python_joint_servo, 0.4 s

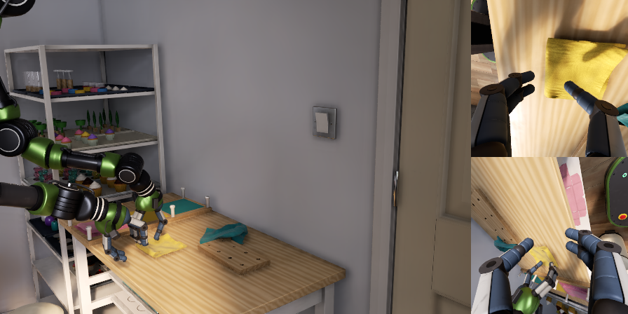R joints -20 -37 106 -81 -26 -74, 346 -188 882, 47 9 -88, -85 32 -43, 50, tips 0 -34 145, 12 33 146, -12 33 146. L joints -36 9 70 -25 -54 -131, 469 -26 831, -12 -1 -99, 99 5 -12, 46, tips 0 32 146, 12 -31 147, -12 -31 147. Torso joints 788. Base. Camera -134 -1303 1383, 59 78 -21, 80 -60 -3
right.servo_j([-0.350, -0.654, 1.847, -1.409, -0.461, -1.292])
right.gripper.move(0.050)
right.move_thumb(0.000, -0.034, 0.145)
right.move_index(0.012, 0.033, 0.146)
right.move_middle(-0.012, 0.033, 0.146)
left.servo_j([-0.624, 0.160, 1.214, -0.434, -0.951, -2.284])
left.gripper.move(0.046)
left.move_thumb(0.000, 0.032, 0.146)
left.move_index(0.012, -0.031, 0.147)
left.move_middle(-0.012, -0.031, 0.147)
torso.move(0.788)
base.move(0.000, 0.000, 0.000)

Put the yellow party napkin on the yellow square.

right.servo_j([-0.350, -0.654, 1.847, -1.408, -0.461, -1.293])
right.move_thumb(0.000, -0.034, 0.146)
right.move_index(0.012, 0.033, 0.147)
right.move_middle(-0.012, 0.034, 0.146)
left.servo_j([-0.616, 0.155, 1.194, -0.434, -0.923, -2.290])
